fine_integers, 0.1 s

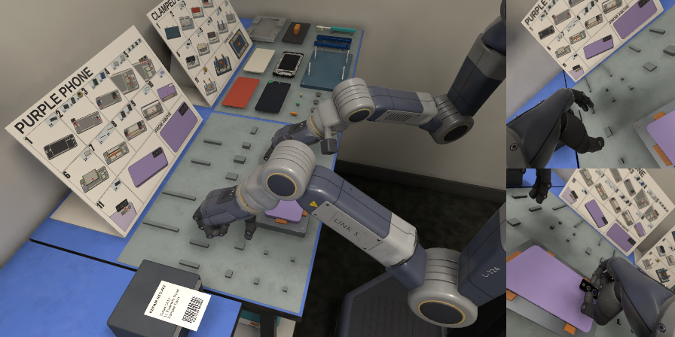R 470 -56 27, 4 0 -100, 100 3 4, 7, tips 18 30 107, 18 62 109, 6 44 66, -10 41 60, -21 40 54. L 529 162 59, -1 0 -100, -100 0 1, 62, tips 15 -9 125, 23 -86 125, 6 -86 126, -10 -40 66, -22 -39 60. Base. Camera 346 537 636, 23 -67 -71, -95 -30 -3
47011,-5636,2725,21668,22410,426,735,1817,3033,10672,1807,6158,10880,636,4379,6605,-976,4109,5981,-2117,4026,5418,52942,16163,5855,22199,-22166,-117,6182,1494,-872,12460,2338,-8550,12544,612,-8559,12552,-994,-4030,6579,-2156,-3898,5992,0,0,0

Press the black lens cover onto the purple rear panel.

47030,-5708,2560,21577,22505,415,0,1759,3353,10545,1801,5713,10699,633,4378,6655,-986,4130,5964,-2083,4023,5408,52950,16141,5851,22199,-22165,-122,6217,1485,-884,12461,2335,-8569,12544,616,-8588,12551,-995,-4031,6562,-2142,-3901,6019,12,10,-2
